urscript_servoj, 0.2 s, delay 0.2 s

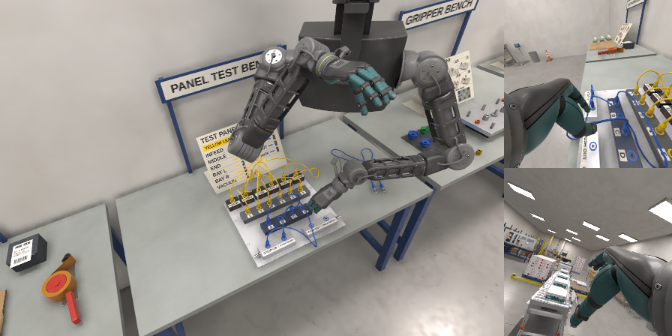R joints 59 12 -35 133 28 -82 47, 439 58 738, 47 60 -65, 63 28 72, 96, tips 15 -12 123, 21 106 124, 4 106 125, -13 107 122. L joints 12 33 -69 118 12 -45 52, 284 -74 177, -18 -40 -90, -85 53 -7, 14, tips 15 -27 124, 15 -68 125, 7 -44 74, -10 -40 66. Torso joints 566. Base. Camera 1067 -33 1109, -70 -24 -68, -25 97 -9
servoj([1.0312, 0.2069, -0.6033, 2.3240, 0.4812, -1.4281, 0.8220]) # right
rq_move(0) # right
set_thumb([0.015, -0.012, 0.123]) # right
set_index([0.021, 0.106, 0.124]) # right
set_middle([0.004, 0.106, 0.125]) # right
set_ring([-0.013, 0.107, 0.122]) # right
servoj([0.2172, 0.5747, -1.2001, 2.0611, 0.2032, -0.7772, 0.9046]) # left
rq_move(218) # left
set_thumb([0.015, -0.027, 0.124]) # left
set_index([0.015, -0.068, 0.125]) # left
set_middle([0.007, -0.044, 0.074]) # left
set_ring([-0.010, -0.040, 0.066]) # left
set_torso([0.566])
set_base([0.000, 0.000, 0.0000])

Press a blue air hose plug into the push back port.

servoj([1.0321, 0.2067, -0.6035, 2.3238, 0.4808, -1.4290, 0.8222]) # right
servoj([-0.0351, 0.7260, -1.2130, 2.2577, -0.1759, -0.8892, 0.9872]) # left
rq_move(217) # left
set_ring([-0.010, -0.041, 0.065]) # left
set_base([0.000, 0.000, 0.0001])
